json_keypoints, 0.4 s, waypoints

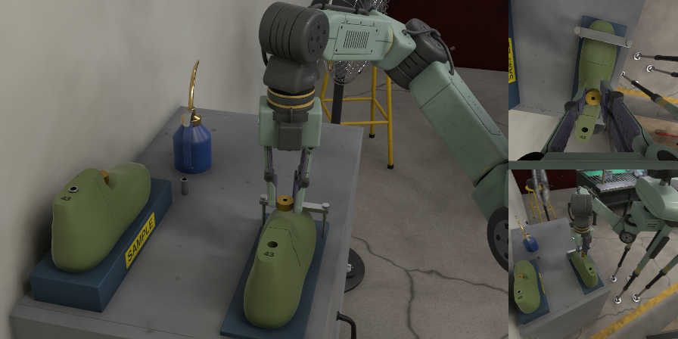R 542 211 1047, 1 -1 -100, -81 -58 0, 23. Base. Camera 121 853 1539, 52 -69 -51, -80 -61 2
{"arm": {"points": [540.2, 212.3, 1167.2, 559.0, 224.0, 1047.3, 524.0, 198.9, 1047.1]}, "base": [0.0, 0.0, 0.000]}

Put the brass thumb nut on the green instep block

{"arm": {"points": [538.1, 217.7, 1147.1, 547.0, 223.0, 1027.1, 530.7, 211.3, 1027.1]}, "base": [-0.3, 0.1, 0.000]}
